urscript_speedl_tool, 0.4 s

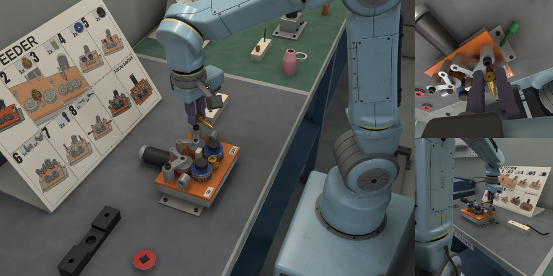R -43 590 736, 6 100 -6, 71 0 70, 14. Camera 698, -2 66 75, 100 3 0

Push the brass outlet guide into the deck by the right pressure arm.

speedl(in_tool([0.011, 0.124, 0.030, 0.17, -0.05, 1.83]), a=5)
rq_move(255)
